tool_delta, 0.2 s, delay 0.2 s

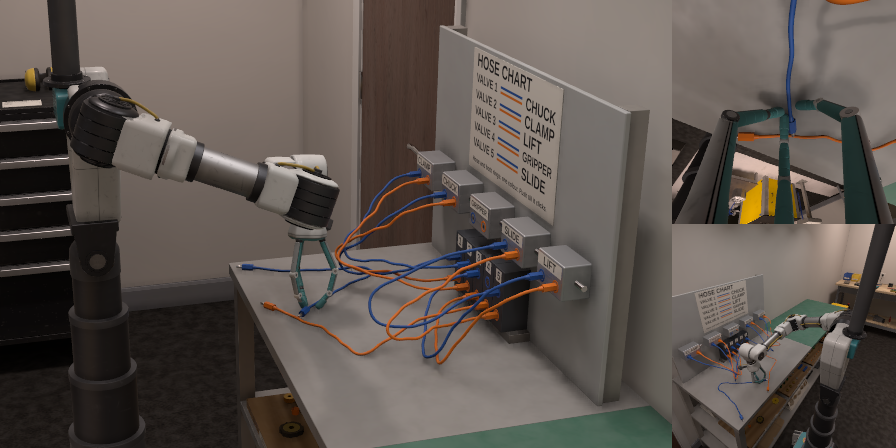R -60 1012 2246, -2 97 -24, 46 -20 -86, 13, tips 0 -6 199, 23 14 200, -5 4 200. Base. Camera 1025, 0 34 94, 100 -1 0

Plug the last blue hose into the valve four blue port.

R501500504500500500502t500497503i501498500m501499500 B500500500
